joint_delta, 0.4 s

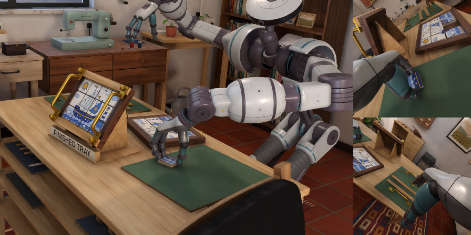R joints 12 91 57 123 95 -84 24, 559 -430 294, 0 0 -100, 98 21 0, 119, tips 21 -14 152, 30 130 154, 6 130 155. L joints 133 55 -104 83 124 -57 -52, 828 308 32, 0 0 -100, -38 93 0, 54, tips 21 -19 153, 30 -93 155, 6 -93 154. Torso joints 288. Base. Camera 1640 1587 693, -51 -79 -32, -85 52 8

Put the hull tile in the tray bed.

R503502502498503497500500t500500500i500500500m500500500 L563544431609385607748485t500494500i500503500m500503499 T496 B500500500
